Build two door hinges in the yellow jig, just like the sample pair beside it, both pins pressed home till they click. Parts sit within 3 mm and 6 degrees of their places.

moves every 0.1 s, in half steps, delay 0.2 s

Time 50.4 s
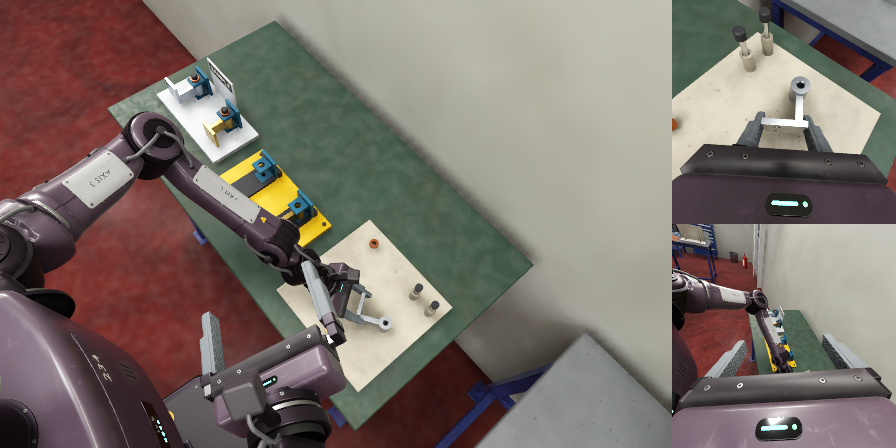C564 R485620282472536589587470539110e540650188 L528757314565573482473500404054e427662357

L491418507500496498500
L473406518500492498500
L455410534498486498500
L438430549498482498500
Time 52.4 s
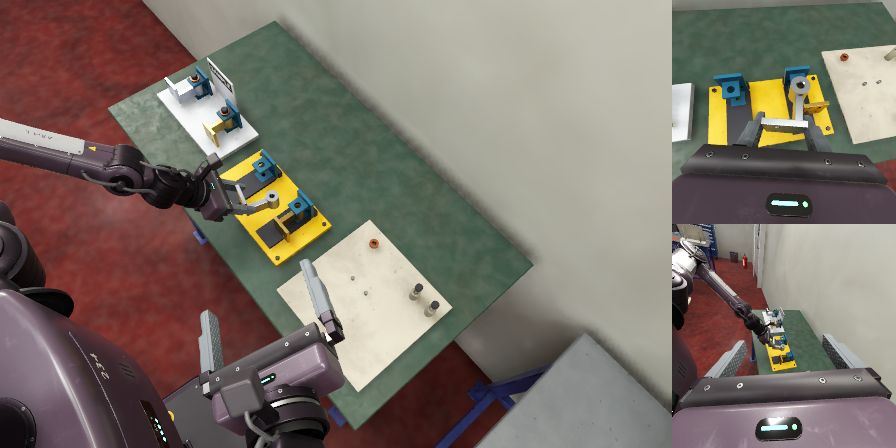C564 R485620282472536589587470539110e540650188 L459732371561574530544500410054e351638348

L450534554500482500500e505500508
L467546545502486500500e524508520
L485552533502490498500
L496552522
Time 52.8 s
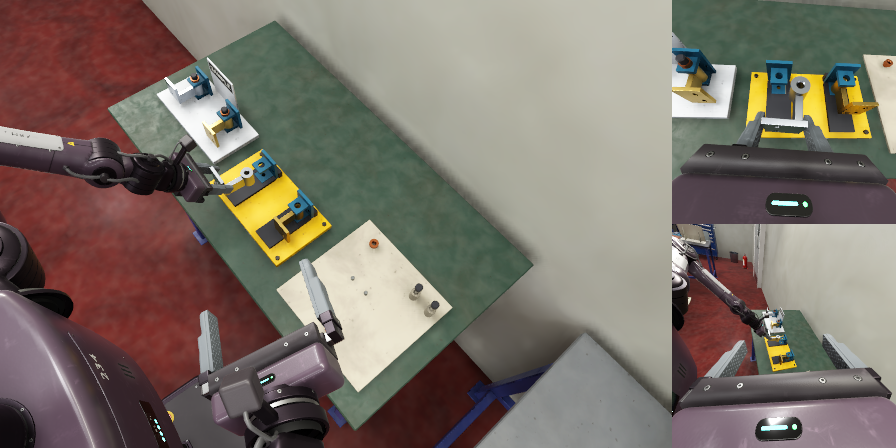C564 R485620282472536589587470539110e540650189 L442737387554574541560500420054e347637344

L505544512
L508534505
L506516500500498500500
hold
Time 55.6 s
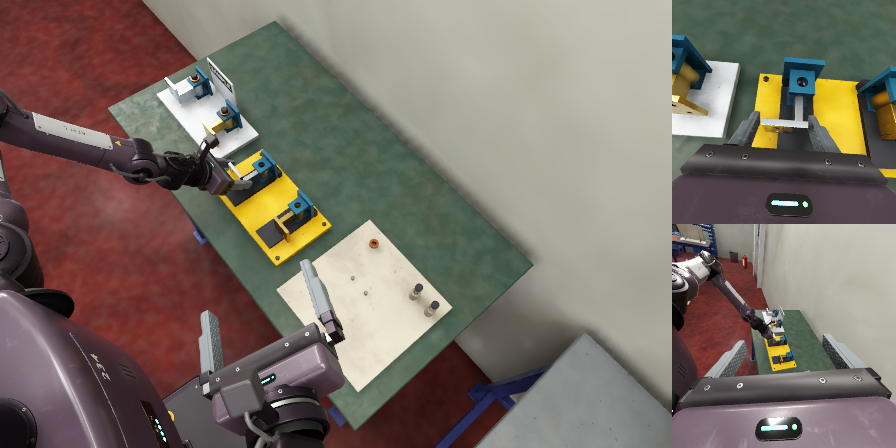C564 R485620282472536589587470539110e540650189 L449753401552573544564500423068e364644357

L495480492
L491460489
L489448485
L492448481
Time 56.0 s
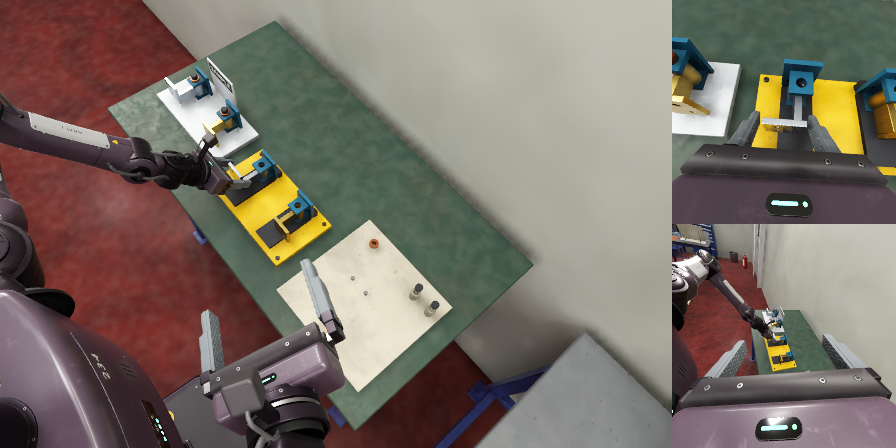C564 R485620282472536589587470539110e540650189 L449750400552573544564500423068e362643356

L506462469500504500500
L519480456500510500500
L535492439500514500500
L548498420500516500469
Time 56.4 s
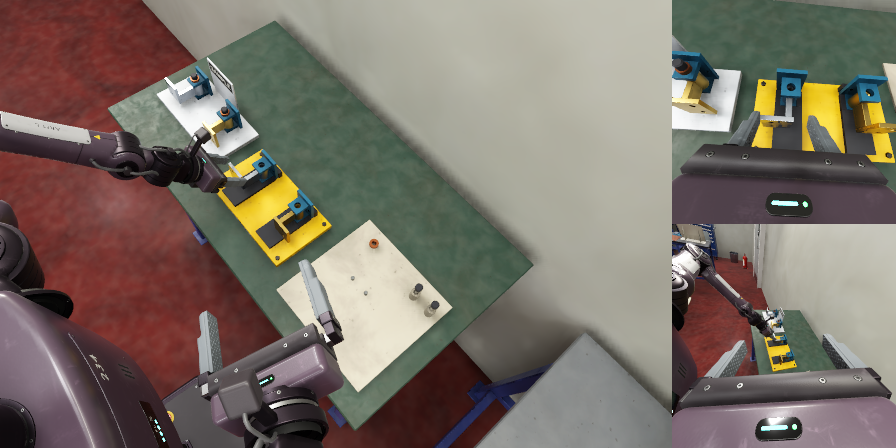C564 R485620282472536589587470539110e540650189 L449741395553573542562500422068e355640352

L557500407500518500500
L560500401500520500500
L560500401500522502500
L560500401500522502500
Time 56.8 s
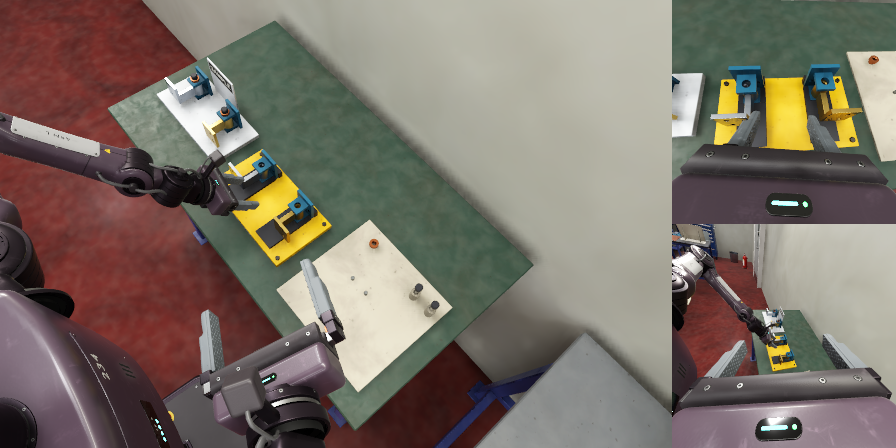C564 R485620282472536589587470539110e540650189 L460741377558573535552500414068e358641353

L558500401500520500500e554516528
L558500401498520500500
L558498403500520500500
L558500399500522502500
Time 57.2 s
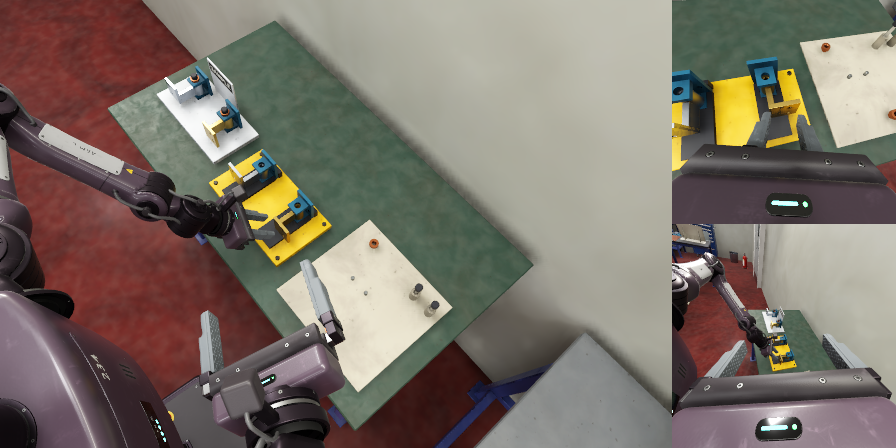C564 R485620282472536589587470539110e540650189 L473741356562574526538501407037e367645359

L558500401500522502500
L558500401498520500500
L558500401498520500500
L554500401500520500500e593522505
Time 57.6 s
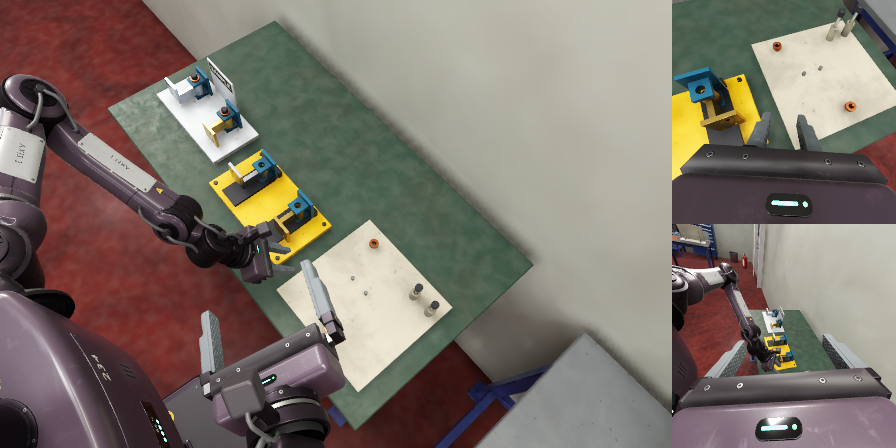C564 R485620282472536589587470539110e540650189 L486741334565575515522501402037e382650363

L551500410500520500500
L546504422500518502500
L541516435500514502500
L538530445498512500500
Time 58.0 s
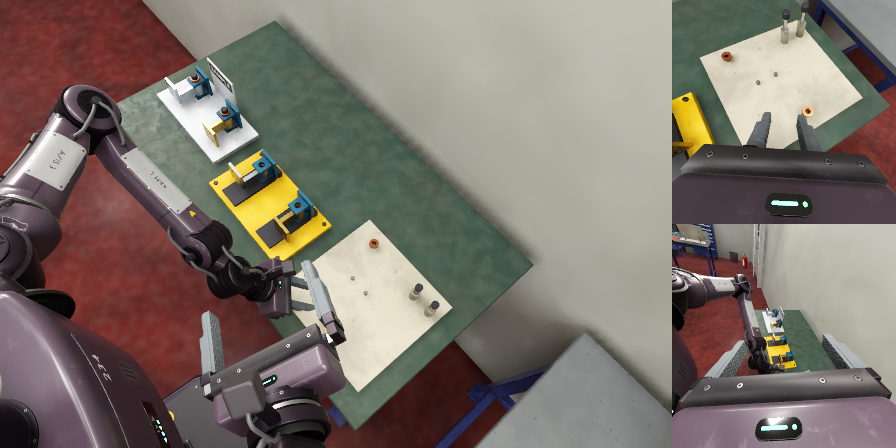C564 R485620282472536589587470539110e540650189 L497742316566575506509500400037e402656364

L527538464
L517540483500504500500
L506528496
hold
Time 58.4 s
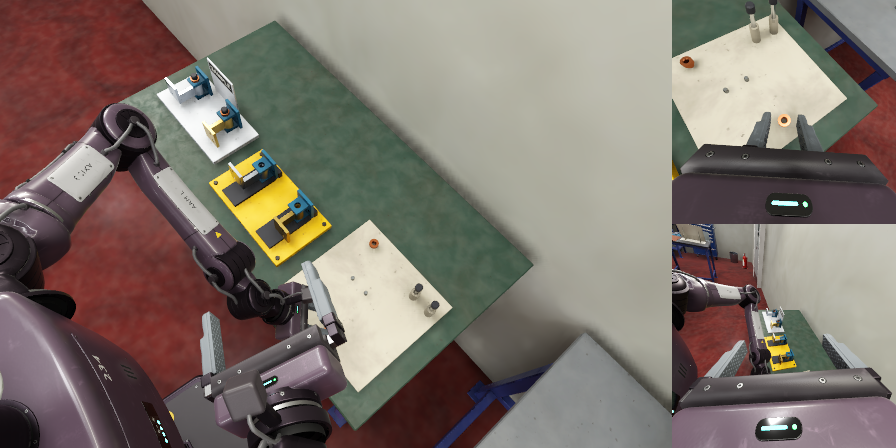C564 R485620282472536589587470539110e540650189 L506749304565576500500500400037e415662361

hold
hold
L506514500
L514530499
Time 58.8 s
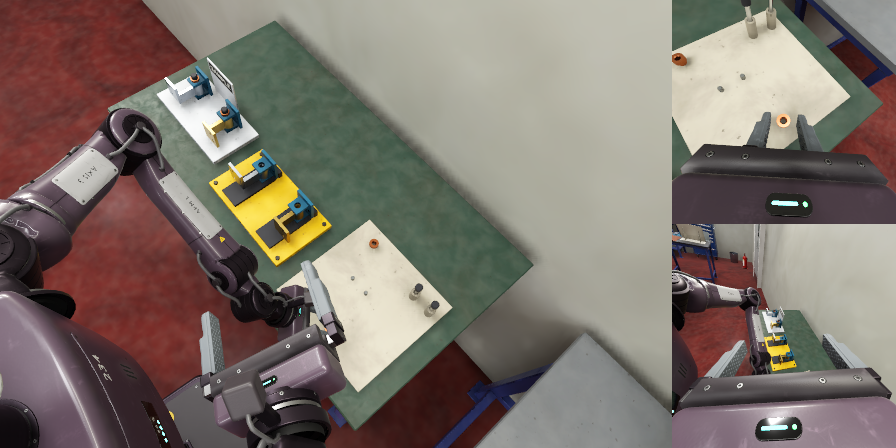C564 R485620282472536589587470539110e540650189 L507752304565576500500500400037e417664360

L514534499
L508528499
L502516500500500498500
hold
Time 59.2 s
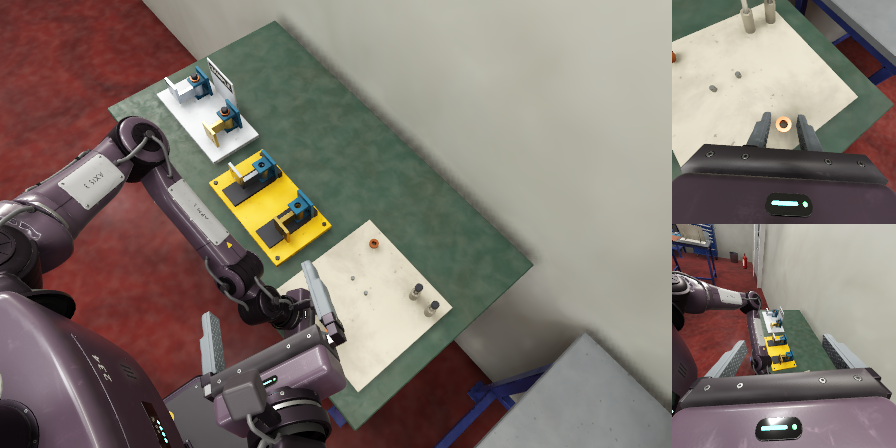C564 R485620282472536589587470539110e540650189 L510758304565576500500500400037e419667358

hold
L498498498500500500463
hold
hold
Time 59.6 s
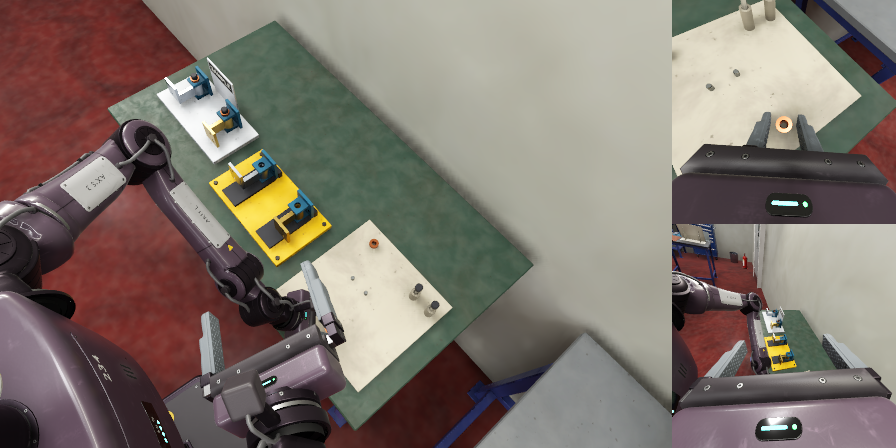C564 R485620282472536589587470539110e540650189 L510759304566575500499500400037e420668357

hold
hold
hold
hold
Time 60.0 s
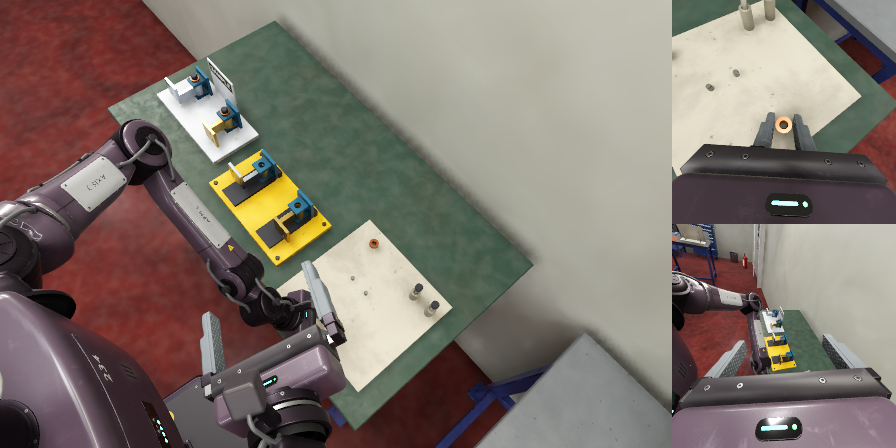C564 R485620282472536589587470539110e540650189 L510759304566575500500500400023e420668357

hold
L498486502
L495474506500498500500
L486472527500492500500
L476476552500488500500
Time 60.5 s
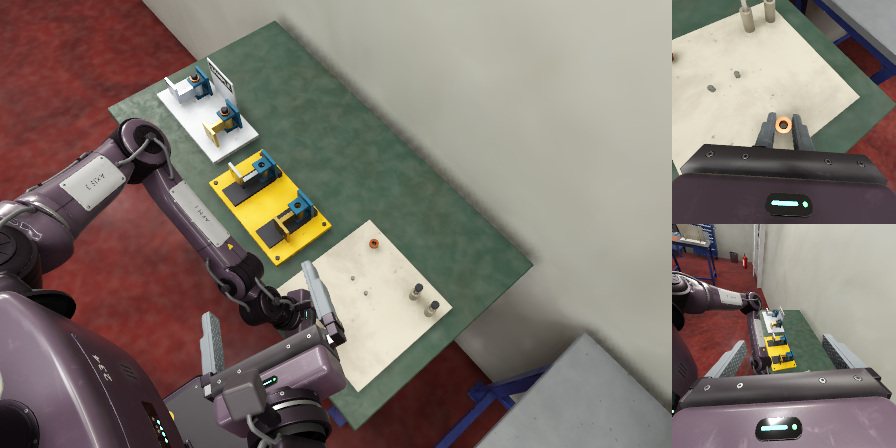C564 R485620282472536589587470539110e540650189 L510757304566575500500500400022e420667357

L466474575500482500500e450468522
L457468592500478500500e438462523
L454466598500476500500e427462520
L454466598500478500500e427462514
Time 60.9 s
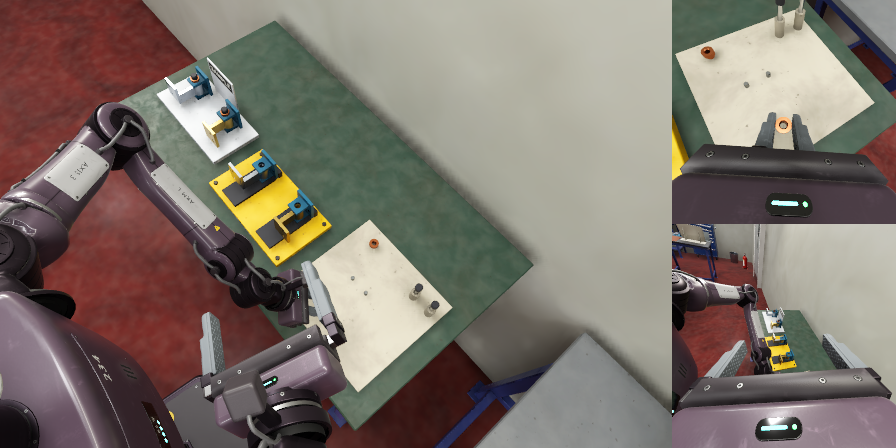C564 R485620282472536589587470539110e540650189 L505752314565575506508500400022e412662361

L456464600500478500500
L456466598500476500500
L456466598502476500500
L456464598502476500500
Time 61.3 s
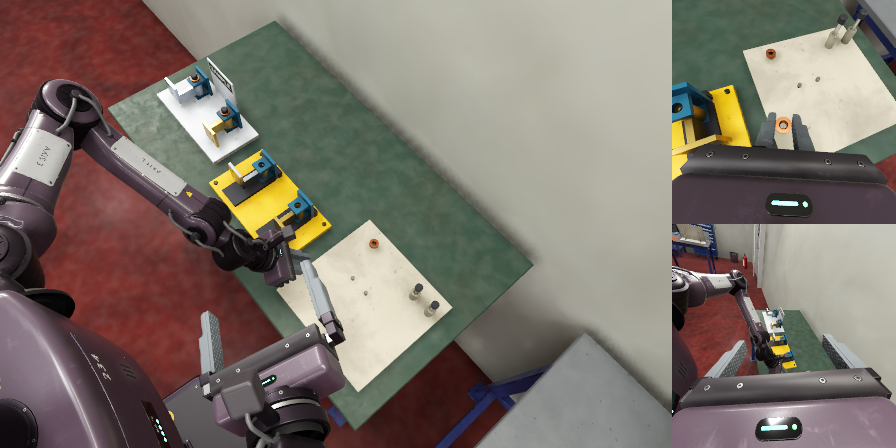C564 R485620282472536589587470539110e540650189 L494744339563575518528499404022e395653364

L454464598500476500500
L454464598500476500500
L456466596500476500500
L454466596500476500500
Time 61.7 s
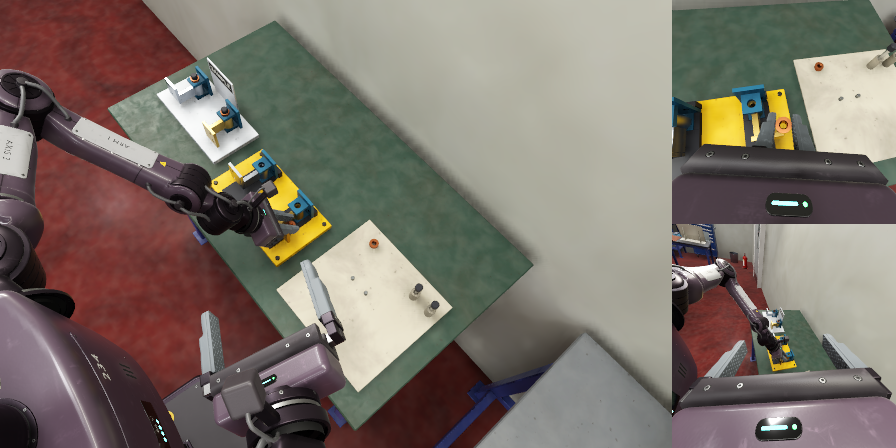C564 R485620282472536589587470539110e540650189 L484736361559575529545500411022e380647363

L456464596500478500500
L456466596502478502500
L455474594502478502500
L459486588500478500500
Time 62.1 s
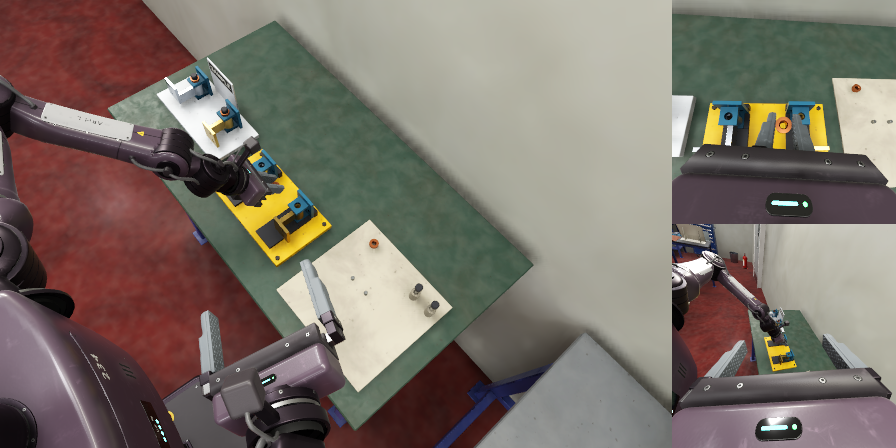C564 R485620282472536589587470539110e540650189 L476730380554575538558499419022e369643359

L464508575500480500500
L469530561500484500500
L479548540502490500500
L487556519502494500500e527512512
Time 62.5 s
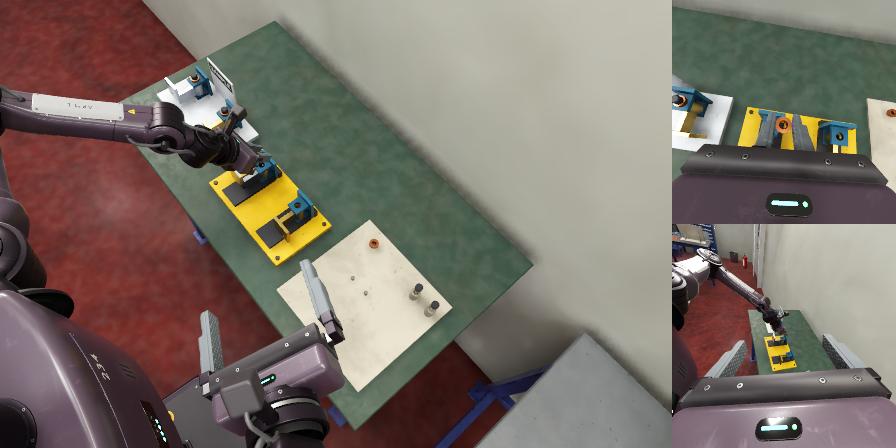C564 R485620282472536589587470539110e540650189 L466729402546576547572500430022e366642358

L495550506e529510512
L500538500
L500522496
hold
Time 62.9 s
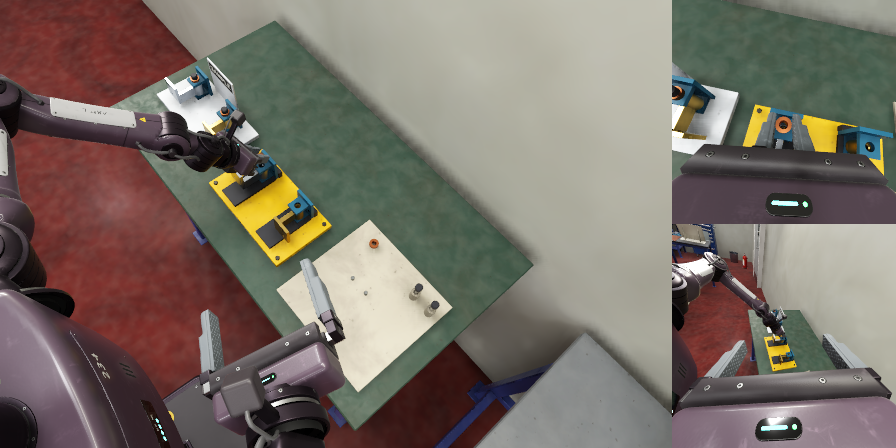C564 R485620282472536589587470539110e540650189 L464740407544575549574500433022e370644360

hold
hold
hold
hold
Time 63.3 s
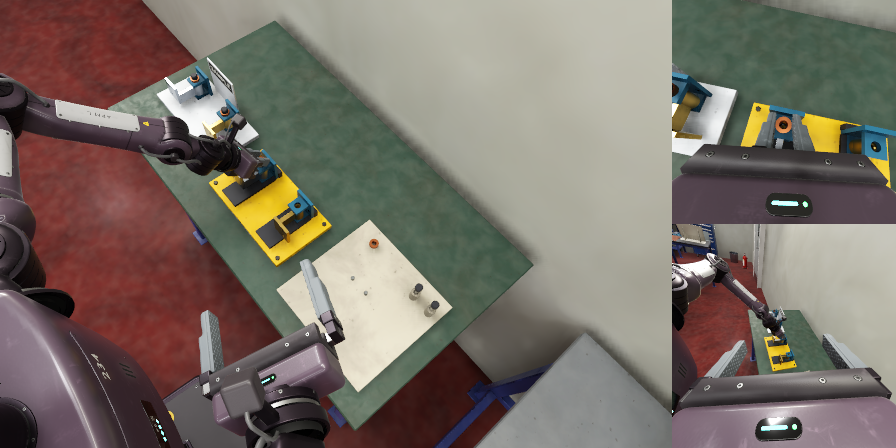C564 R485620282472536589587470539110e540650189 L464742406544575549574500433022e371645360

L500496496
hold
hold
L500498496
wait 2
L500500496
L500502496498500502500
L500504496
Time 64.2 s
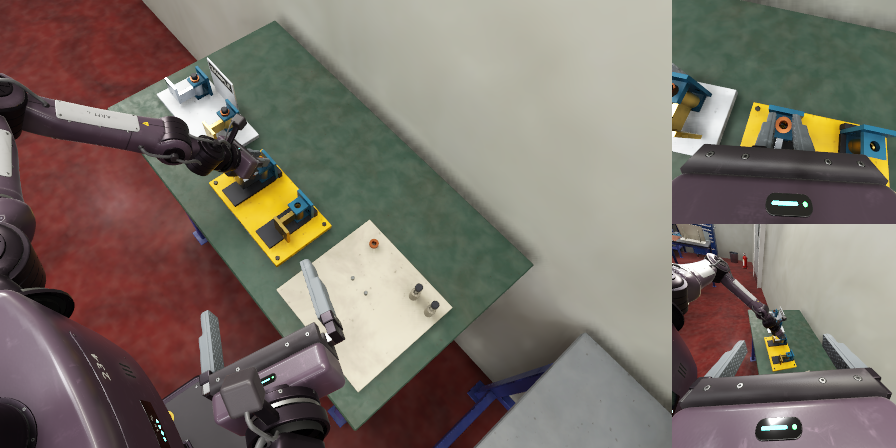C564 R485620282472536589587470539110e540650189 L464742406544575549574500433022e371645360

L500504498
L498508498
L500510498
hold
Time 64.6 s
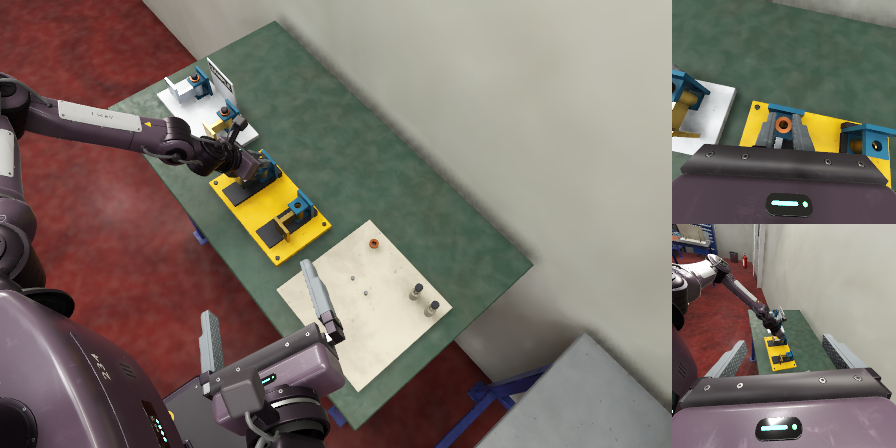C564 R485620282472536589587470539110e540650189 L464744406543576548574500433022e372645361

hold
hold
L498498496500500500511
hold
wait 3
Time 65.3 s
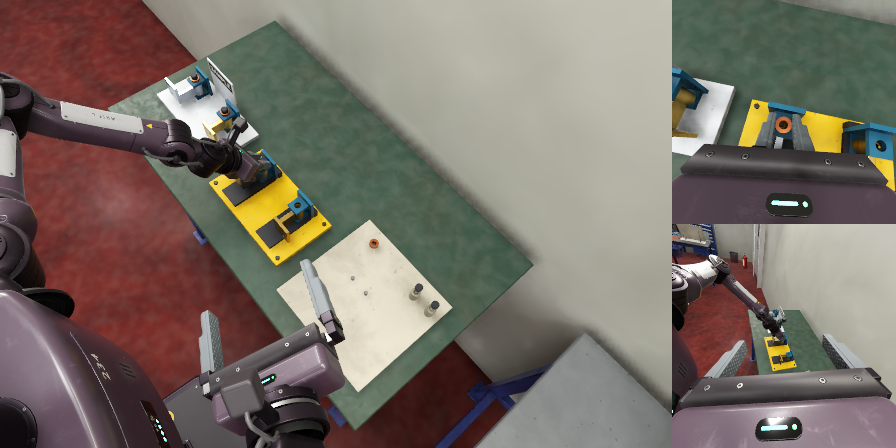C564 R485620282472536589587470539110e540650189 L464745406543576548574500433022e373645361

hold
L500494498
L500480496
L500466494
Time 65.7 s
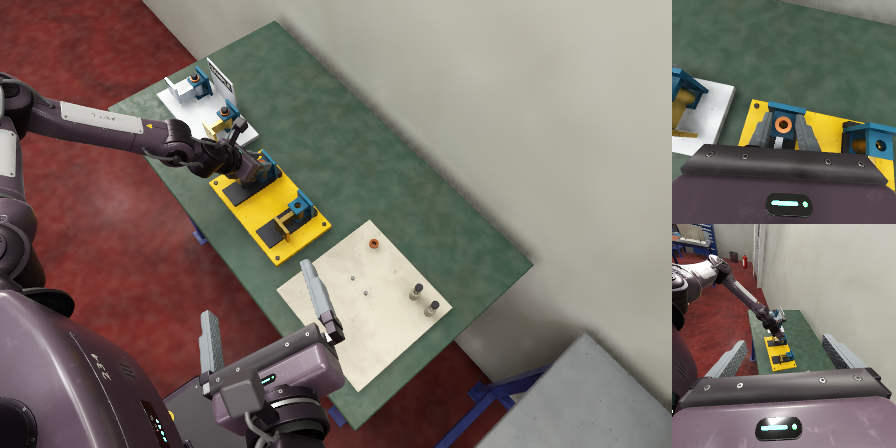C564 R485620282472536589587470539110e540650189 L464745406543576548574500433033e373645361

L509468487502502500500
L522478476502506500504
L545484460500510498500
L564488449500512498500
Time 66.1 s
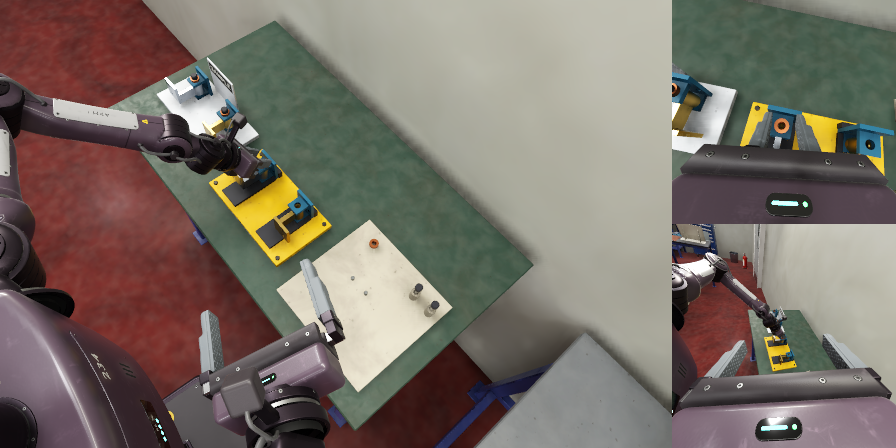C564 R485620282472536589587470539110e540650189 L464740405544576548574500433033e371644360

L577490440502514500500
L587488431502518500500e560504519
L587486429500518498500
L587484431500518498500
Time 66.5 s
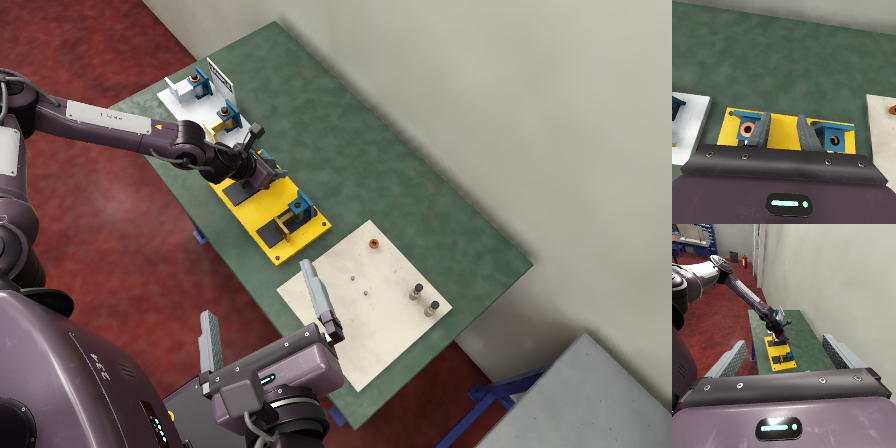C564 R485620282472536589587470539110e540650189 L478737395549575544568500426037e377646362

L585488429502518500500
L585486431502518498500
L587488431500518498500
L587488431500516498500
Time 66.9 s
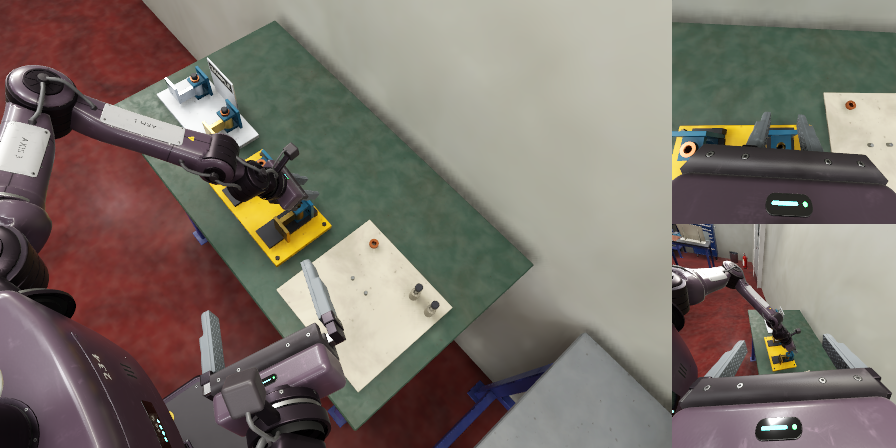C564 R485620282472536589587470539110e540650189 L495735381554575538558500418037e391647365

L583496433502516498500e582510493
L579506439502516498500e581508489
L572524450500514500500
L561540461500510500500
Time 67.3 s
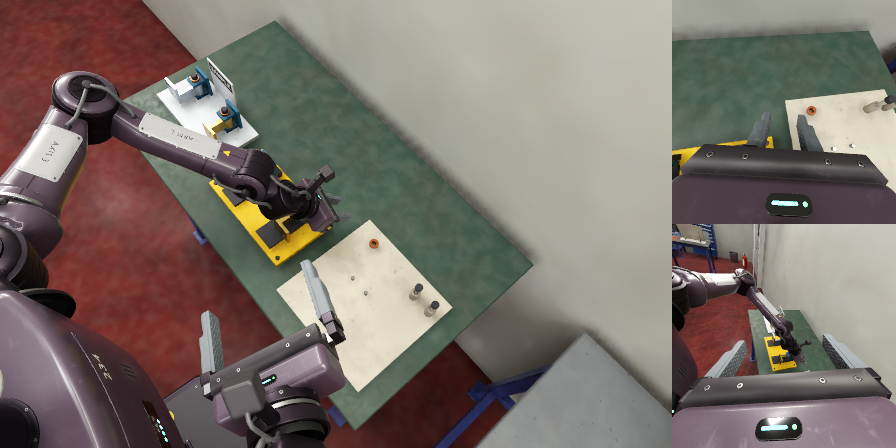C564 R485620282472536589587470539110e540650189 L516733365560574531545500411037e407650365

L546554474500508498500
L533558487
L520554496500502500500
L510542501
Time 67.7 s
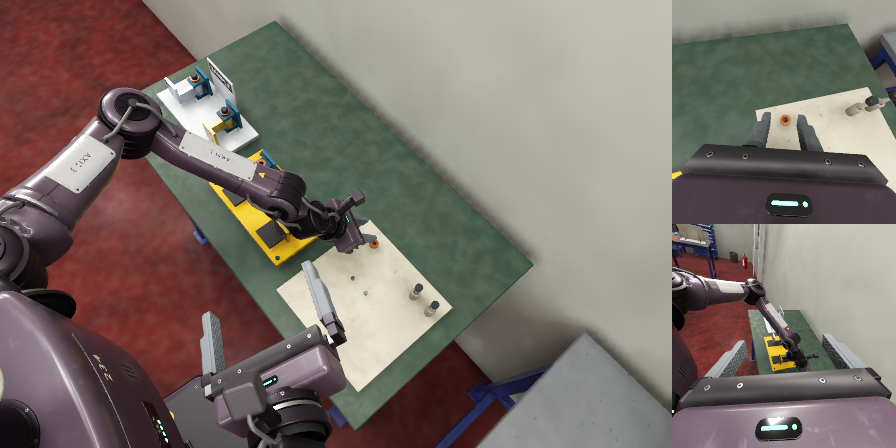C564 R486620282472536589587470539110e540650189 L531742356563574526538500407037e422655361

L502524502
hold
hold
hold
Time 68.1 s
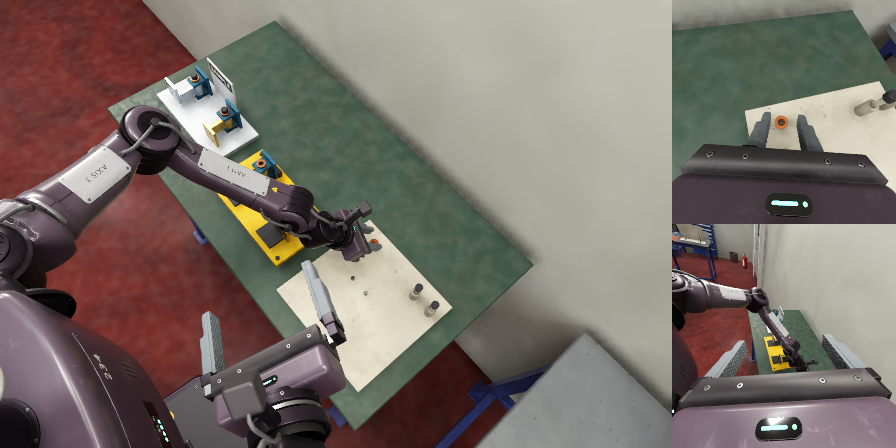C564 R485620282472536589587470539110e540650189 L534751356563574525537500407037e427660358

hold
hold
L496498502
hold
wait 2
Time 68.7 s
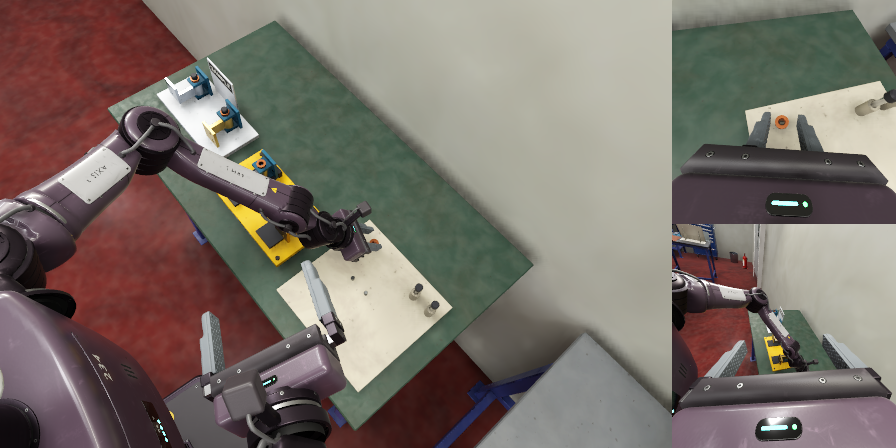C564 R485620282472536589587470539110e540650189 L534751356563574525537500407037e427660358

L504514502
L508530505
L508534503
L506528502
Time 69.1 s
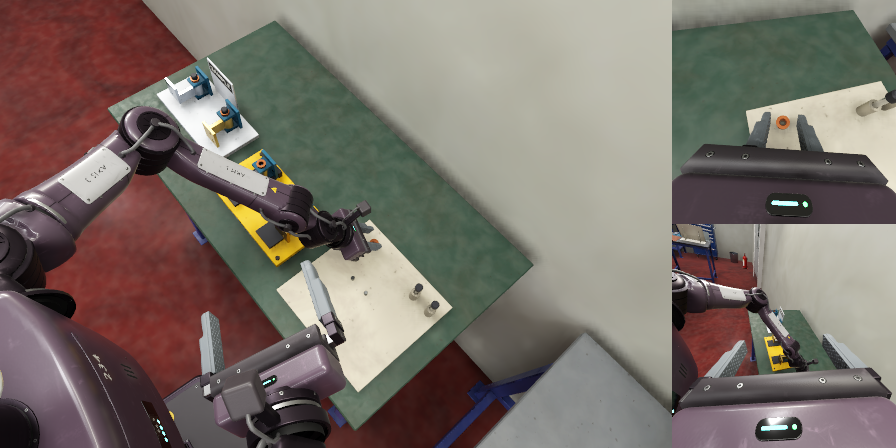C564 R485620282472536589587470539110e540650189 L534752357563574525537500407037e427660357

L504514502
L498504500
hold
L496498498500500498463
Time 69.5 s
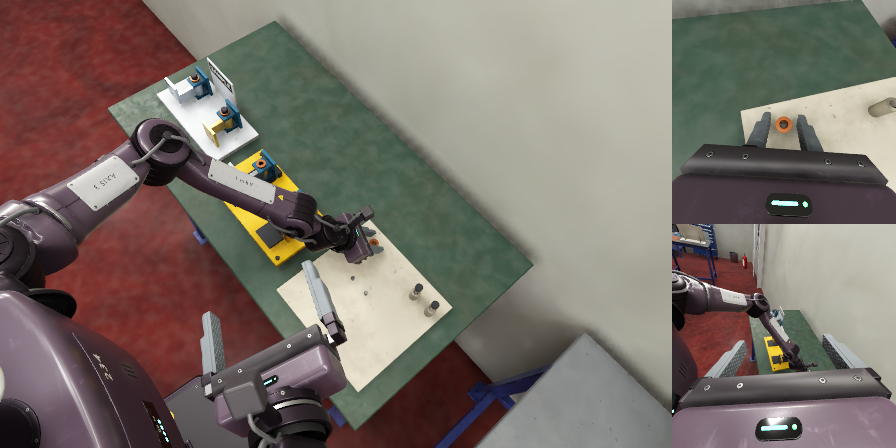C564 R486620282472536589587470539110e540650189 L537759358563574525537500407037e430664355

hold
hold
hold
hold
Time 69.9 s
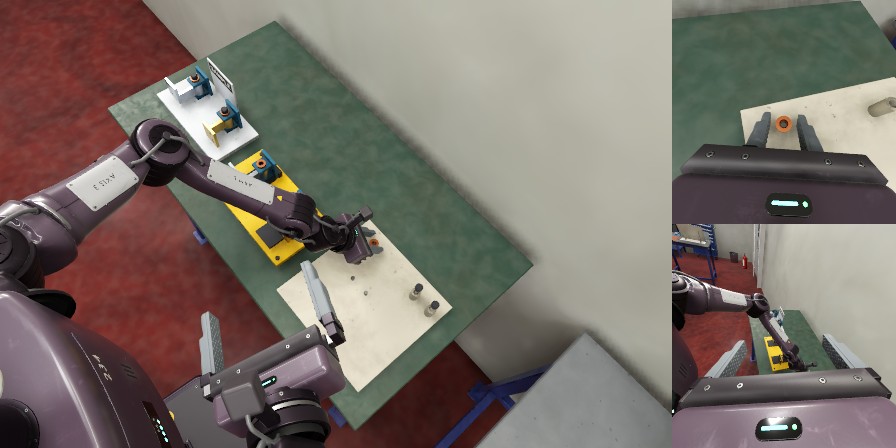C564 R485620282472536589587470539110e540650189 L536759358563573525537500407037e430664355

hold
hold
hold
hold
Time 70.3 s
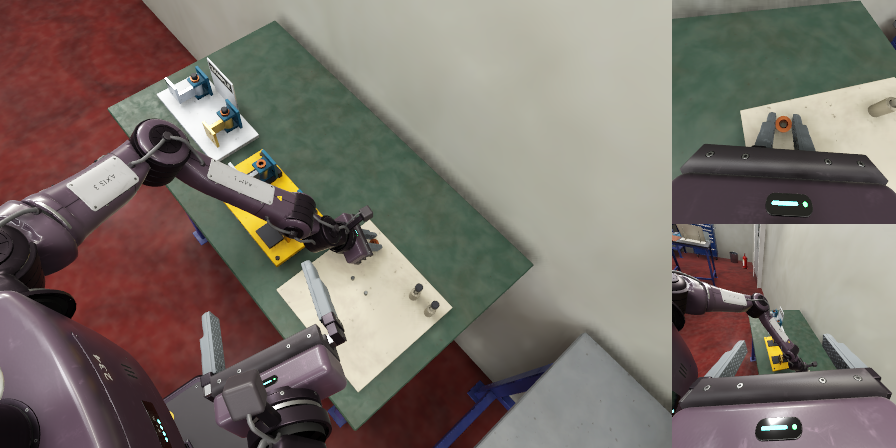C564 R485620282472536589587470539110e540650189 L536759358563573525537500407023e430664355

hold
L498486500
L492472503
L473466510500494500500
L451466518500488500500
L430458528500484500500
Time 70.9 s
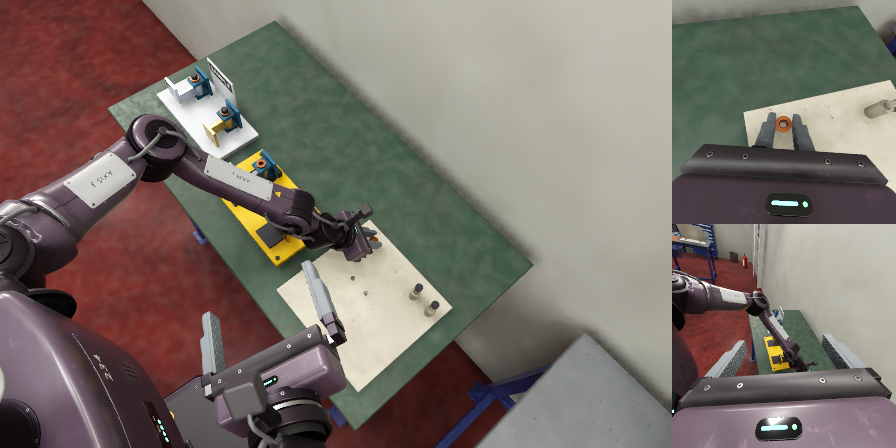C564 R486620282472536589587470539110e540650189 L535755358563573525537500407023e429663356

L414448533500482500500
L409446535500480500500e426464526
L411446535500478500500
L416450533500480500500
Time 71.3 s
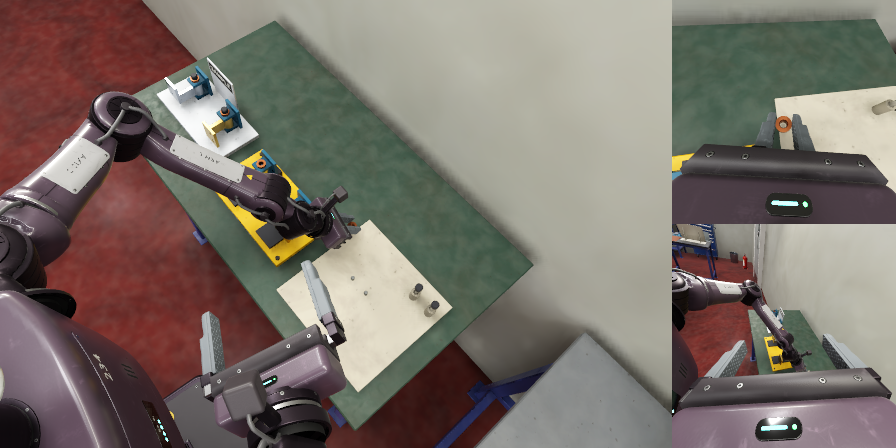C564 R485620282472536589587470539110e540650189 L519745365560573533549500413023e415657362

L422456530500482500500
L426466530500482500500
L428478528500482502500
L434502523500484502500
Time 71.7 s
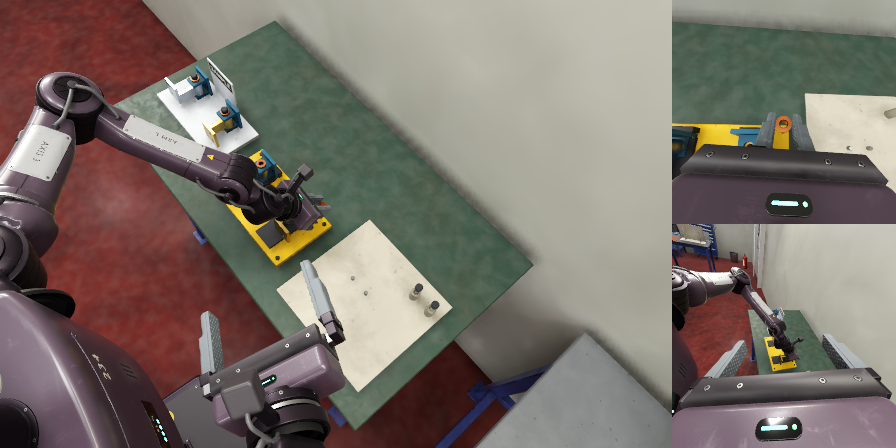C564 R485620282472536589587470539110e540650189 L501735372554573541561499421023e398650365

L445526520500488500500
L469538513500492500500
L488538503
L498522498
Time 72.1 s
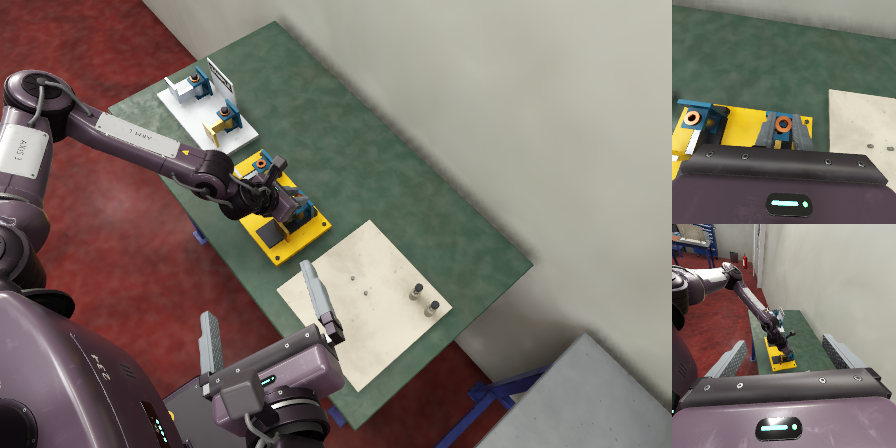C564 R485620282472536589587470539110e540650189 L488738377549573547569500428023e387649364

L498506496
hold
hold
hold
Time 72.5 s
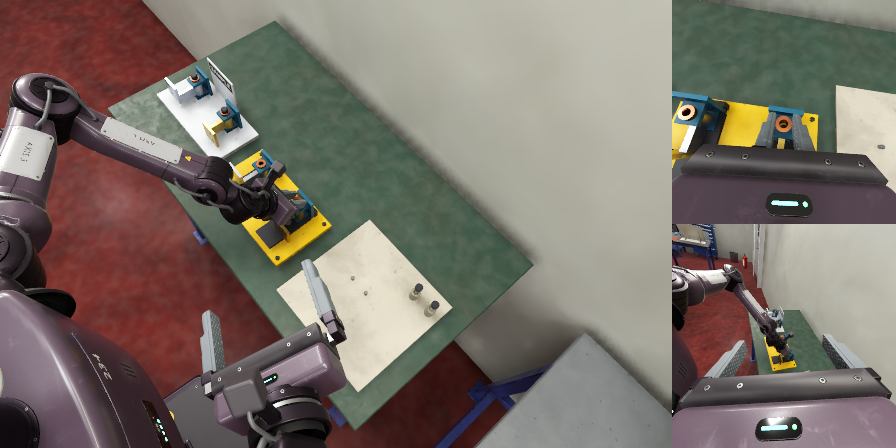C564 R485620282472536589587470539110e540650189 L488742377549574547570500428023e388650364

hold
L502500498
hold
hold
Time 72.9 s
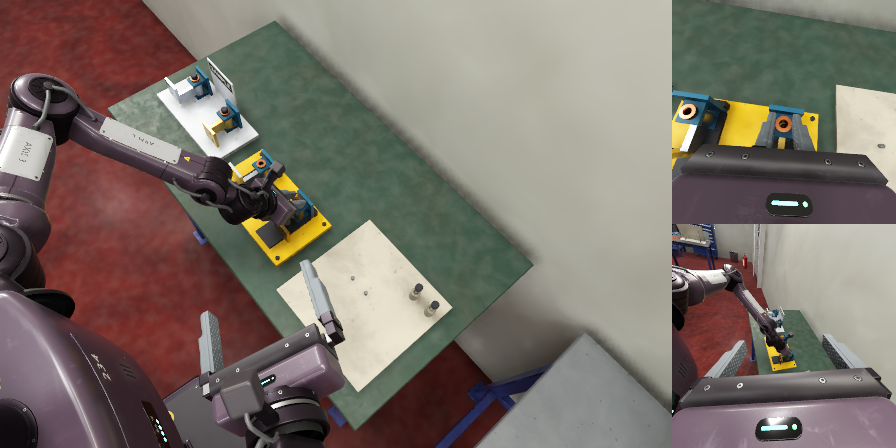C564 R485620282472536589587470539110e540650189 L488742377549574547570500428023e388650364

hold
L498500496
L498502496
L500504498
L500506498
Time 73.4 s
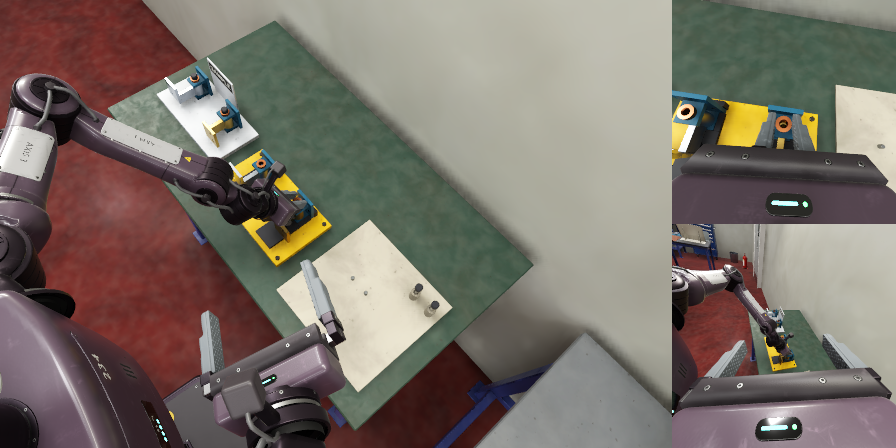C564 R485620282472536589587470539110e540650189 L488742377549574547570500428023e388651364

L500508498
L498508498
L498504498
hold
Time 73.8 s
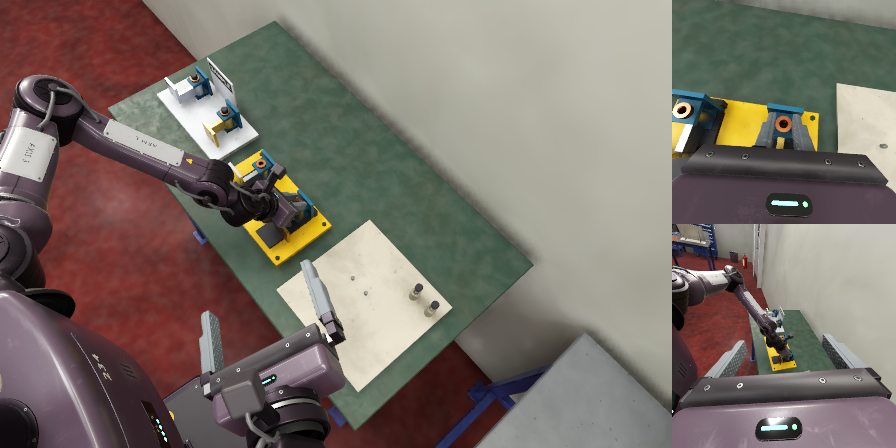C564 R485620282472536589587470539110e540650189 L488744377549574547570500428023e389651364

hold
L500500498500500500510
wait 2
L498498498
hold
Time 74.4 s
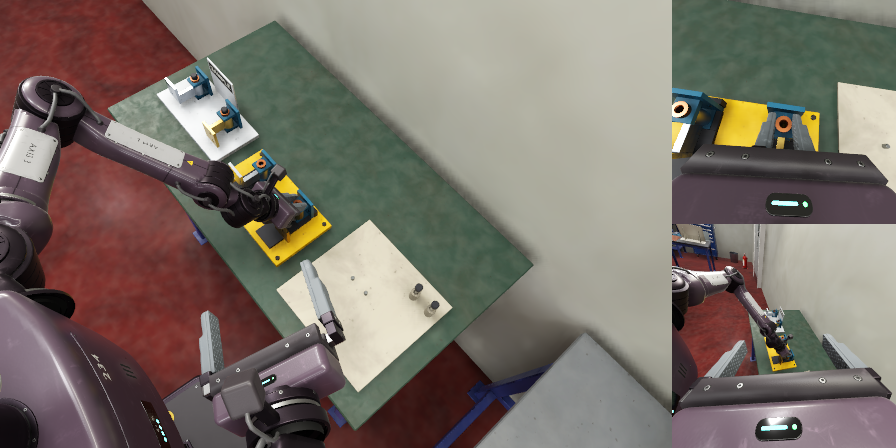C564 R485620282472536589587470539110e540650189 L488745377549574547570500428023e389652364

hold
L500494498
L498480496
L498468494
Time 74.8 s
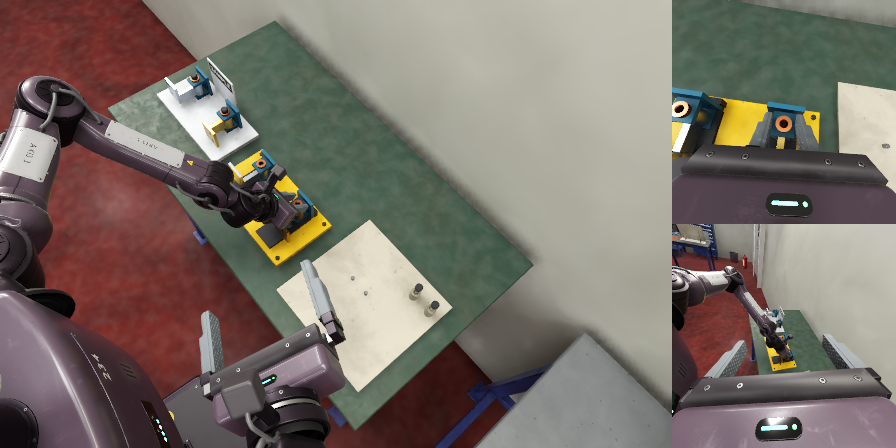C564 R485620282472536589587470539110e540650189 L488745377549574547570500428033e389652364

L507470487500502500500e504488504
L520478478500506500500e518492505
L541484463500510500500e537500505
L560486451502514500500
